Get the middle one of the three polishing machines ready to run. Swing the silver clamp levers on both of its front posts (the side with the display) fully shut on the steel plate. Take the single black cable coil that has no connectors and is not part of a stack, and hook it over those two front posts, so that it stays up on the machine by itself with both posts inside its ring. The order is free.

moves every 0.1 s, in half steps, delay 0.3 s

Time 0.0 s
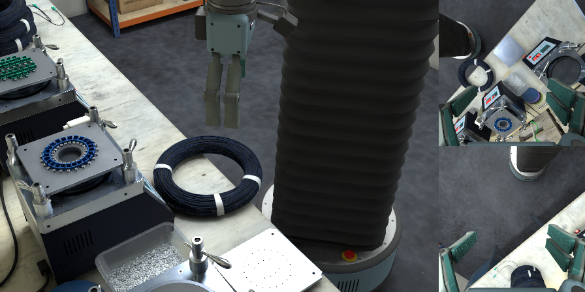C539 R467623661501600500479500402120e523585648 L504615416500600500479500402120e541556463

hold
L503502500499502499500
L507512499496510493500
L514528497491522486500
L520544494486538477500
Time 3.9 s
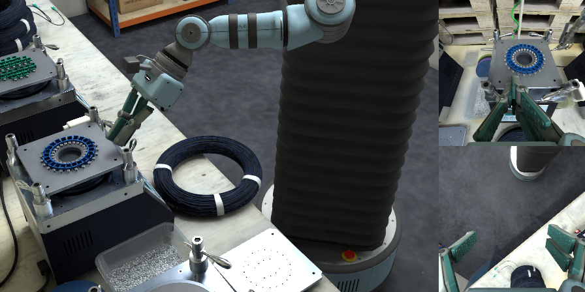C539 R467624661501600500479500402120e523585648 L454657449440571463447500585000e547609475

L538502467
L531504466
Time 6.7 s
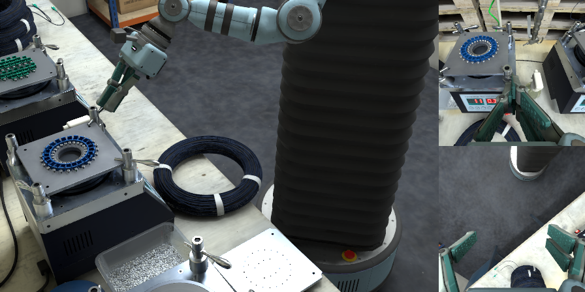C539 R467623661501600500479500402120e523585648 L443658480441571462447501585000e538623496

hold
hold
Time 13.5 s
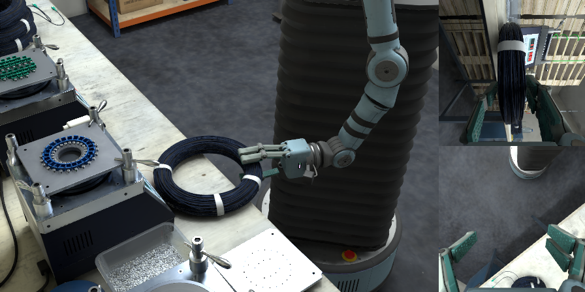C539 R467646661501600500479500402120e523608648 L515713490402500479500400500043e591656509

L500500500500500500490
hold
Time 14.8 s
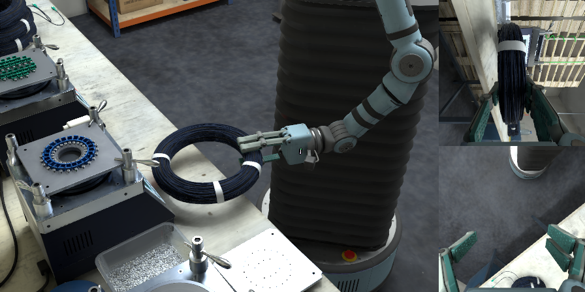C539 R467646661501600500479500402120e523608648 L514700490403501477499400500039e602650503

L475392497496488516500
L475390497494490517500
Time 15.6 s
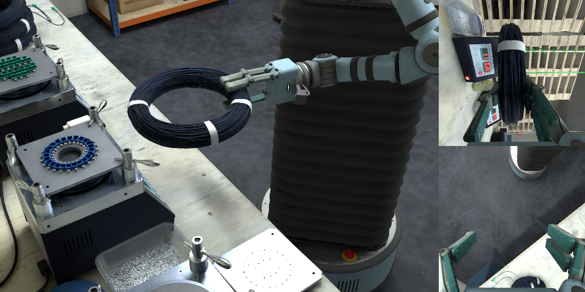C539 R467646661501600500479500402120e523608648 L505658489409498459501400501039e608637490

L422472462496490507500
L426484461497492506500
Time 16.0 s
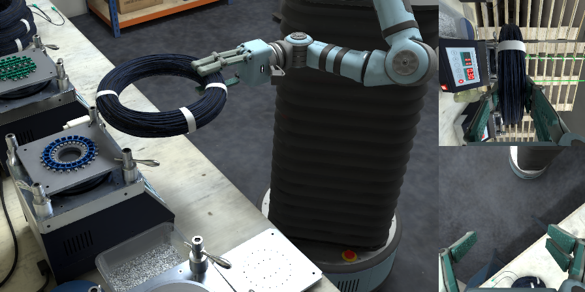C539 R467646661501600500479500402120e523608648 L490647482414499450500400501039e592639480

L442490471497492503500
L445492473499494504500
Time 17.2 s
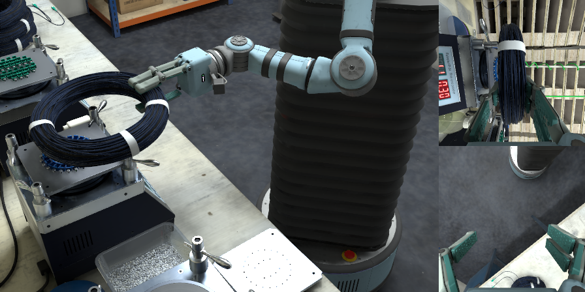C539 R467646661501600500479500402120e523608648 L464647468420503440497400499039e565643481

L503490503496500507500
hold
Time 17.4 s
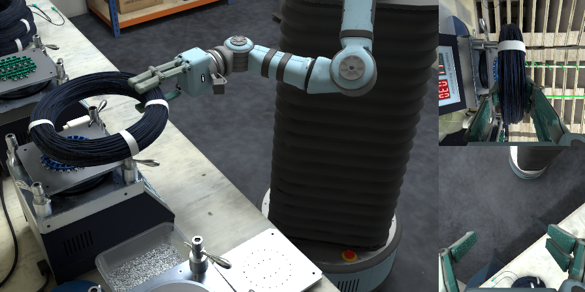C539 R467646661501600500479500402120e523608648 L463647468420503440497400499039e565643481

hold
hold
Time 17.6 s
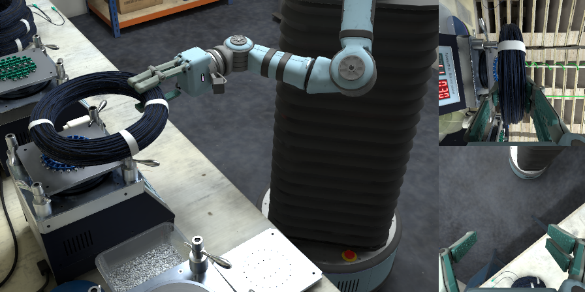C539 R467646661501600500479500402120e523608648 L463646468420503440497400499039e565643480

L506500500497500497500
L508508497499500490500
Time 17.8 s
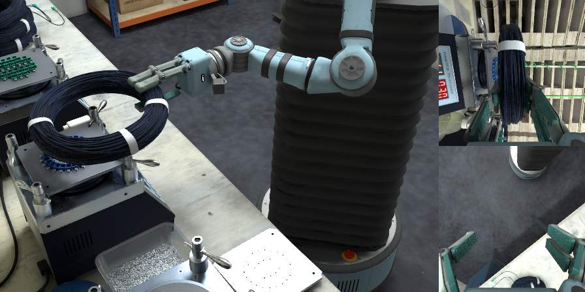C539 R467646661501600500479500402120e523608648 L463646468420503440498400499039e565643481

L507508499500502494500
L504506501497500503500
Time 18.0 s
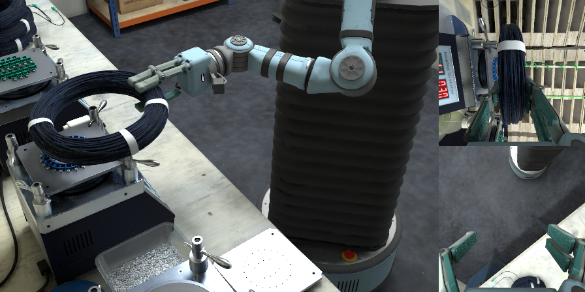C539 R467646661501600500479500402120e523608648 L463647468420503440497400499039e565643481

L503506503
L503506503497500503500
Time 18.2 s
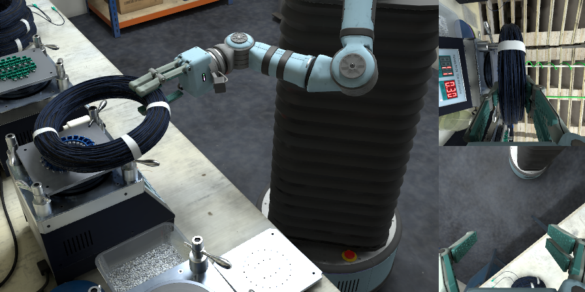C539 R467646661501600500479500402120e523608648 L464648468420510441490401497039e565642479

hold
L503500500497498497500
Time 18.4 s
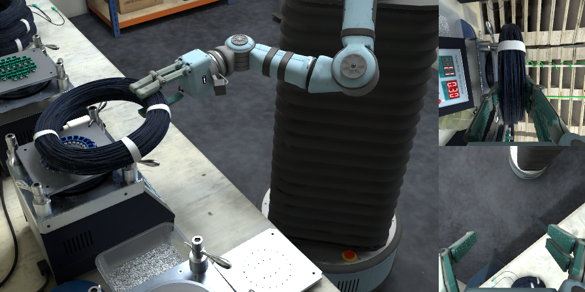C539 R467646661501600500479500402120e523608648 L464650468420509441491400497039e565642479

hold
hold
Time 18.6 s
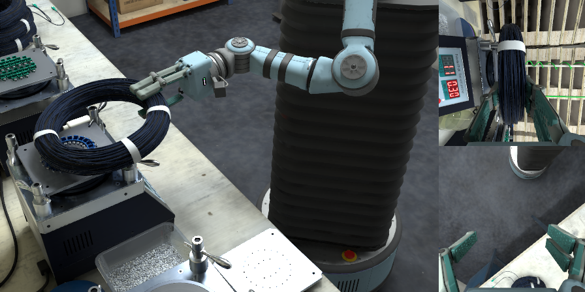C539 R467646661501600500479500402120e523608648 L464650468420508441492400497039e566643480

L501502499501500496533
hold
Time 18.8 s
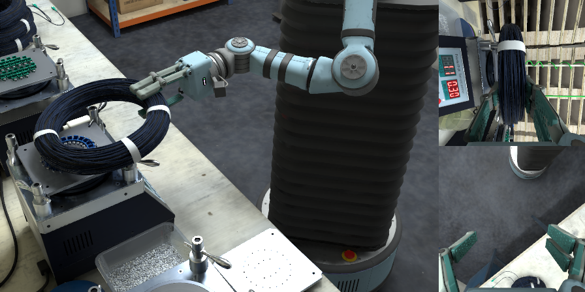C539 R467646661501600500479500402120e523608648 L464650468420508441492400497039e566643480

hold
L501500501500498497500
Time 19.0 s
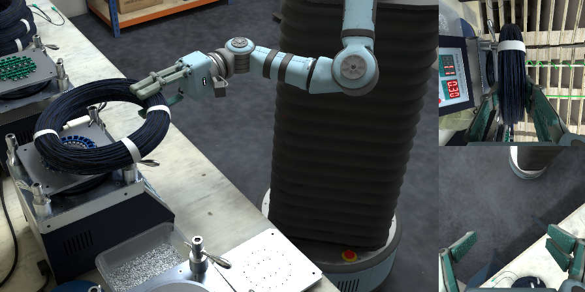C539 R467646661501600500479500402120e523608648 L464650468420508441492400497039e566643480

hold
L500500500
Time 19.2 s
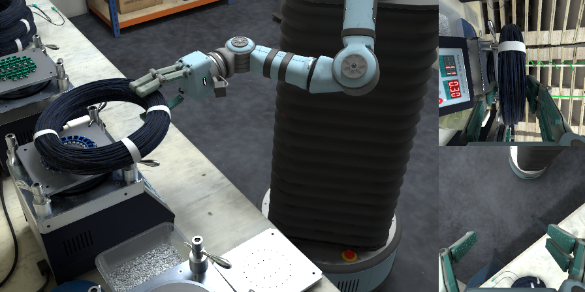C539 R467646661501600500479500402120e523608648 L464650468420510441490401497064e566642479

L506500503
L527494518
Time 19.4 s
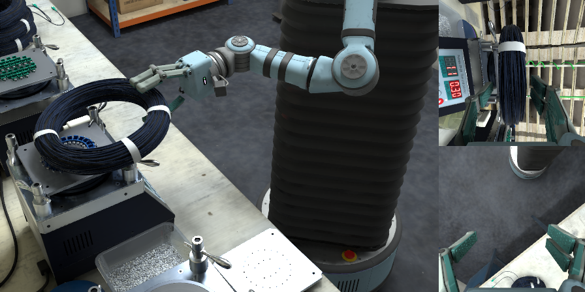C539 R467646661501600500479500402120e523608648 L464651468420511441489401497072e565642480

L551490537500500500540
L565490548500500500540
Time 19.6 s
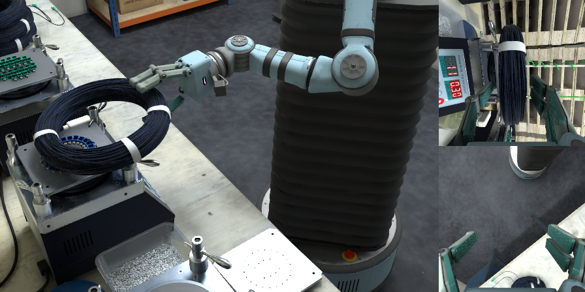C539 R467646661501600500479500402120e523608648 L464651468420511441489401497072e565643480

L571490551499500501540
L570490549499500501531
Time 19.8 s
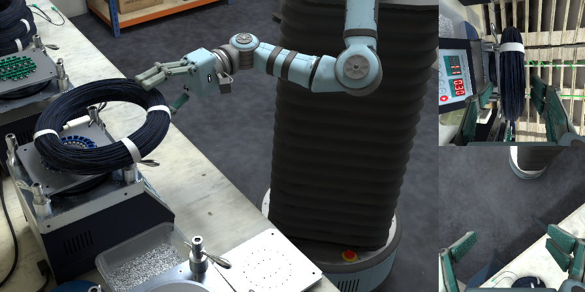C539 R467646661501600500479500402120e523608648 L468650471420511441489401497072e567643480

L561490544
L534494525
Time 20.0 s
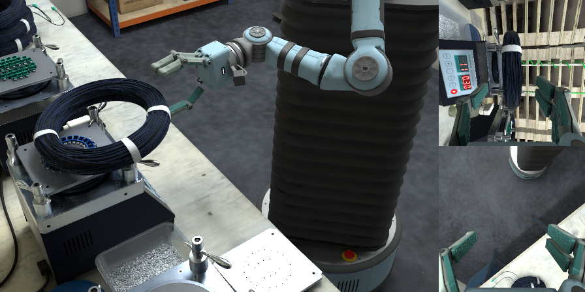C539 R467646661501600500479500402120e523608648 L476649476420511441489401497098e572643481

L510498507
hold
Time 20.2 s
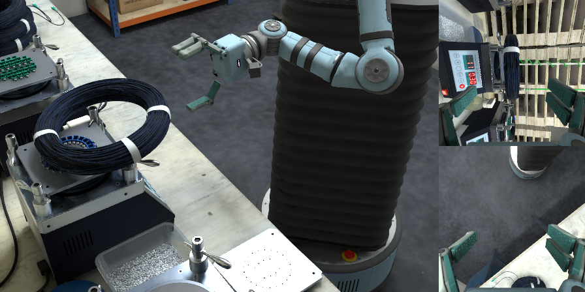C539 R467646661501600500479500402120e523608648 L483648482420511441489401497120e579646484

hold
hold
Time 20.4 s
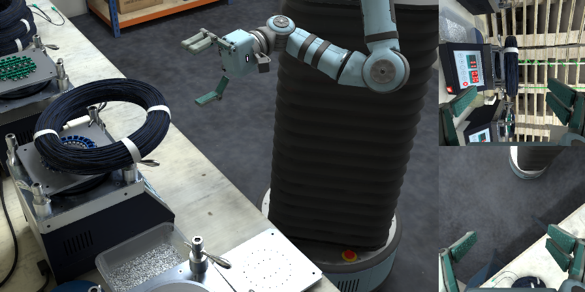C539 R467646661501600500479500402120e523608648 L486647484420511441489401497120e583648487

hold
L501500501
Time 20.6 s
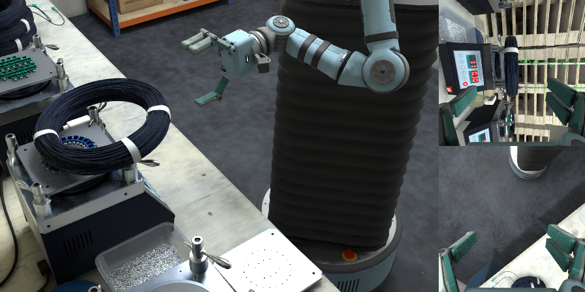C539 R467646661501600500479500402120e523608648 L486647483420510441489401497120e583648488

L500502500
hold
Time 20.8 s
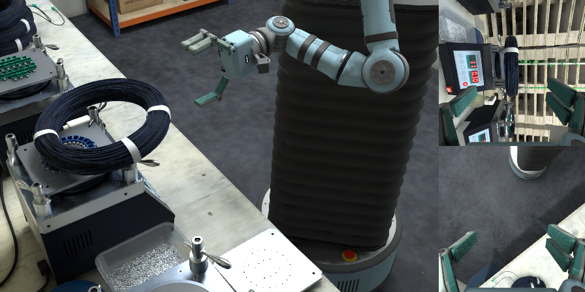C539 R467646661501600500479500402120e523608648 L486647483420510441489401497120e583648488

hold
hold
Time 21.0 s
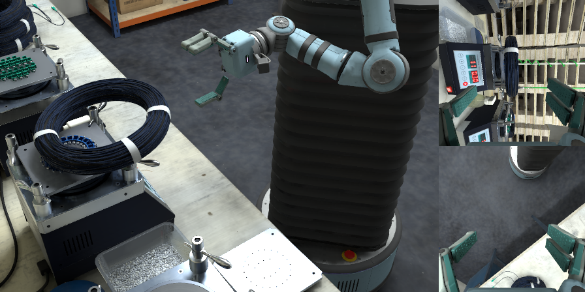C539 R467646661501600500479500402120e523608648 L486647484420510441489401497120e583648488

hold
hold
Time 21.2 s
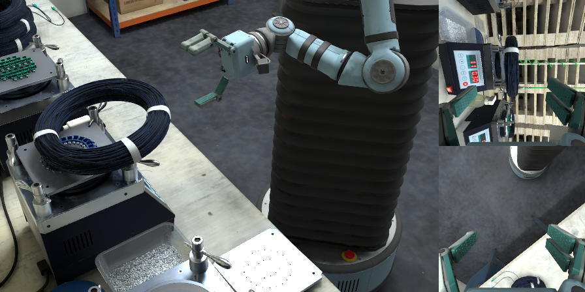C539 R467646661501600500479500402120e523608648 L486648483420510441489401497120e583648488

hold
hold
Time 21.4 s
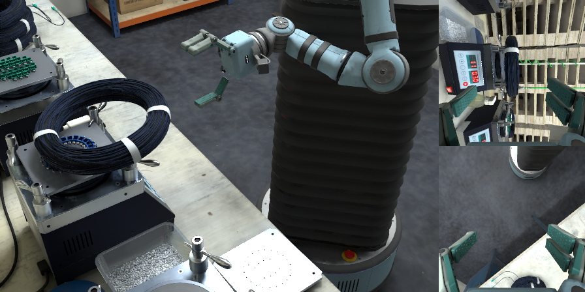C539 R467646661501600500479500402120e523608648 L486648483420510441489401497120e583648488

hold
hold
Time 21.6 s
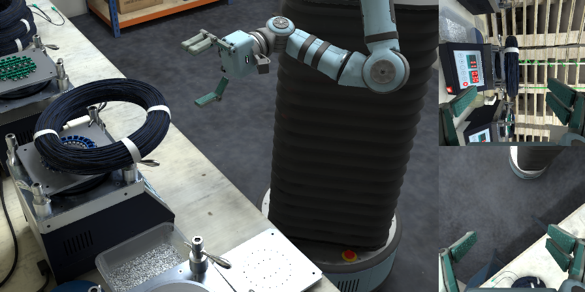C539 R467646661501600500479500402120e523608648 L486648483420510441489401497120e583648488

hold
hold
